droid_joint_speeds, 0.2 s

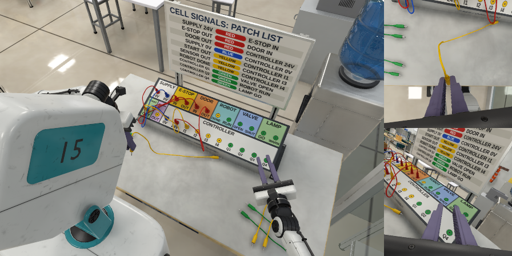R joints 92 82 -117 113 94 14 150, 571 -282 172, 85 50 -17, 52 -80 29, 23. L joints 94 52 -68 123 105 -98 -94, 370 164 218, 7 -19 -98, 22 -96 20, 11. Torso joints 341. Base. Camera 15 -272 981, 55 29 -79, 47 -88 0

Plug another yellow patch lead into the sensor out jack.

[0.00, -0.01, 0.00, 0.00, 0.01, 0.00, -0.01, 0.82, 0.15, 1.02, 0.48, 0.62, -0.14, -0.05, -0.89, 1.00, 0.002, 0.000, 0.000, 0.00]
